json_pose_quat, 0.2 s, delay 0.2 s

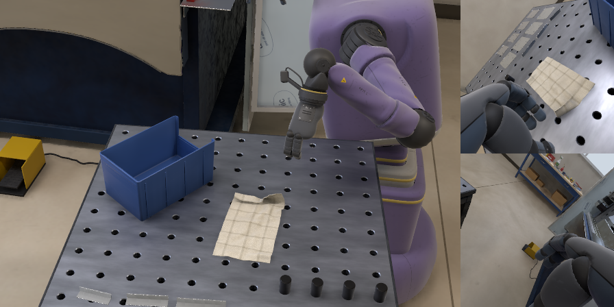R 413 37 1048, 0 0 -100, 100 0 0, 83, tips 17 -11 104, 26 92 107, 7 92 107. L 257 620 945, -3 -20 -98, -18 -96 20, 27, tips 16 -19 105, 26 -62 107, 7 -62 107. Camera 217 1809 1815, 13 -79 -60, -98 -18 2
{"right": {"position": [0.413, 0.037, 1.048], "rotation": [0.000, -0.707, -0.707, 0.002], "gripper": 0.083, "thumb": [0.017, -0.011, 0.104], "index": [0.026, 0.092, 0.107], "middle": [0.007, 0.092, 0.107]}, "left": {"position": [0.257, 0.620, 0.945], "rotation": [0.100, 0.991, -0.089, -0.004], "gripper": 0.027, "thumb": [0.016, -0.019, 0.105], "index": [0.026, -0.062, 0.107], "middle": [0.007, -0.062, 0.107]}}

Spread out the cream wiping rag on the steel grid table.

{"right": {"position": [0.412, 0.037, 1.049], "rotation": [0.000, -0.707, -0.707, 0.001]}, "left": {"position": [0.267, 0.639, 0.929], "rotation": [0.086, 0.985, -0.150, 0.001], "gripper": 0.039, "thumb": [0.016, -0.013, 0.105], "index": [0.026, -0.068, 0.107], "middle": [0.007, -0.068, 0.107]}}
